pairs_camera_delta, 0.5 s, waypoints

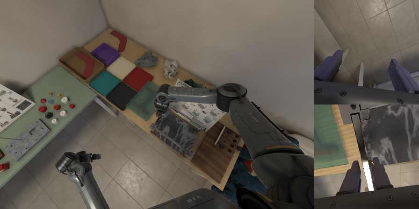R 30 77 850, 0 38 92, 81 54 -23, 27. L -420 348 747, 0 38 92, -96 27 -11, 94. Base. Head -17 68. Camera 1027, 0 -38 -92

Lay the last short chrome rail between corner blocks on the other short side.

R: position x=+94 y=+3 z=-49 rotation rx=+0.1 ry=-0.5 rz=+0.2 grip=+3 | L: position x=+0 y=+0 z=+0 | base forward=+0 left=+0 turn_left=+0.0
